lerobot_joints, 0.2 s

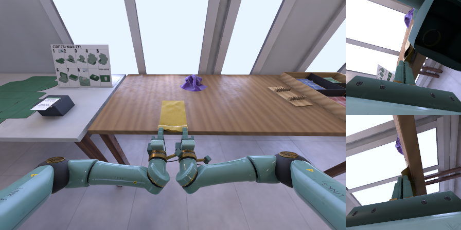R joints 71 22 -103 107 1 -113 53, 576 -55 26, 100 0 -4, -4 5 -100, 2. L joints 68 23 -99 108 -3 -111 49, 574 56 28, 100 0 -4, -4 -5 -100, 2. Torso joints 191. Base. Head 0 42. Camera 218 0 450, 74 0 -67, 0 -100 0
{"right_j1.pos": 71.5, "right_j2.pos": 22.2, "right_j3.pos": -102.7, "right_j4.pos": 107.2, "right_j5.pos": 1.0, "right_j6.pos": -113.0, "right_j7.pos": 52.9, "right_grip.pos": 2, "left_j1.pos": 68.1, "left_j2.pos": 23.1, "left_j3.pos": -98.8, "left_j4.pos": 107.9, "left_j5.pos": -2.7, "left_j6.pos": -110.5, "left_j7.pos": 48.6, "left_grip.pos": 2, "t1.pos": 191.3, "forward.pos": 0.0, "left.pos": 0.0, "turn_left.pos": 0.0, "pan.pos": 0.0, "tilt.pos": 42.0}

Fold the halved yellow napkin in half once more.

{"right_j1.pos": 71.3, "right_j2.pos": 22.1, "right_j3.pos": -102.9, "right_j4.pos": 106.7, "right_j5.pos": 0.7, "right_j6.pos": -112.7, "right_j7.pos": 53.1, "right_grip.pos": 4, "left_j1.pos": 67.9, "left_j2.pos": 23.0, "left_j3.pos": -99.0, "left_j4.pos": 107.3, "left_j5.pos": -3.0, "left_j6.pos": -110.2, "left_j7.pos": 48.8, "left_grip.pos": 4, "t1.pos": 191.2, "forward.pos": -0.2, "left.pos": 0.0, "turn_left.pos": 0.0, "pan.pos": 0.1, "tilt.pos": 42.0}
